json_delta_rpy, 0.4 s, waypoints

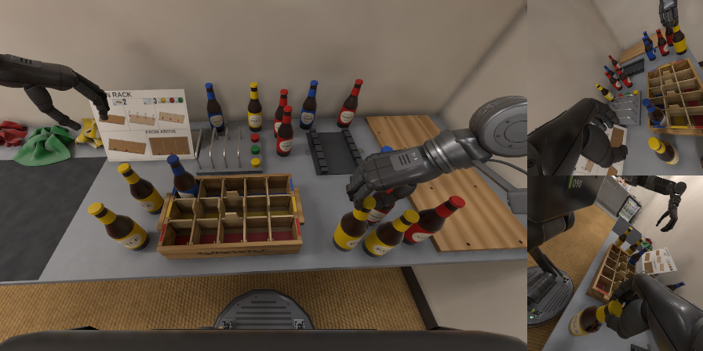R 283 -214 1056, 0 0 -100, 9 100 0, 19, tips 16 31 124, 21 65 126, 4 64 125, -13 59 122, -28 61 109. L 442 380 1145, 5 -7 -100, -57 82 -9, 40, tips 15 -19 125, 21 -74 125, 4 -74 126, -13 -75 122, -28 -76 110. Base. Head 0 52. Camera 73 0 1422, 61 0 -79, 0 -100 0

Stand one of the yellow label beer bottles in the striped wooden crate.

{"right": {"position": {"x": 2.4, "y": 5.8, "z": 63.5}, "rotation": {"roll": 0.0, "pitch": 0.1, "yaw": 0.0}, "grip": 0.04, "thumb": {"thumb_x": 0.9, "thumb_y": 15.1, "thumb_z": -4.5}, "index": {"index_x": -0.9, "index_y": -9.5, "index_z": -2.9}, "middle": {"middle_x": 0.6, "middle_y": -7.0, "middle_z": -2.0}, "ring": {"ring_x": 0.0, "ring_y": -1.0, "ring_z": 0.0}, "little": {"little_x": 0.0, "little_y": -1.0, "little_z": 0.0}}, "left": {"position": {"x": 0.0, "y": 0.0, "z": -0.1}, "thumb": {"thumb_x": 0.3, "thumb_y": -0.4, "thumb_z": 0.0}, "middle": {"middle_x": 0.0, "middle_y": 0.1, "middle_z": 0.0}, "ring": {"ring_x": 0.0, "ring_y": -0.1, "ring_z": 0.0}, "little": {"little_x": 0.1, "little_y": 0.6, "little_z": 0.0}}, "head": {"pan": -0.1, "tilt": 0.0}}
